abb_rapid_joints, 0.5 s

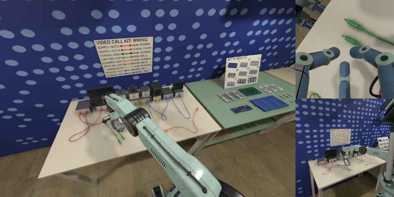R joints -28 74 29 4 108 12, 451 293 65, -60 -18 -78, 74 23 -63, 20, tips 0 -18 146, 16 9 146, -16 9 147. Torso joints 277. Base. Head -14 44. Camera 52 190 731, 70 -17 -69, -24 -97 0
MoveAbsJ [-28.3,74.0,29.4,4.3,107.9,12.1], vmax, fine, tool0;
g_MoveTo 19.9;
Set_thumb [0.0,-17.5,146.2];
Set_index [15.7,8.8,146.1];
Set_middle [-15.9,9.1,146.9];
Set_torso [276.8];
Set_base [0.0,0.0,0.0];
Set_head [-14.0,43.9];

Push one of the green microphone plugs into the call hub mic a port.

MoveAbsJ [-29.4,72.4,38.9,4.8,100.0,12.8], vmax, fine, tool0;
g_MoveTo 20.0;
Set_thumb [0.0,-16.8,146.2];
Set_index [15.8,8.9,146.2];
Set_middle [-15.9,9.2,147.0];
Set_base [0.1,0.0,0.0];
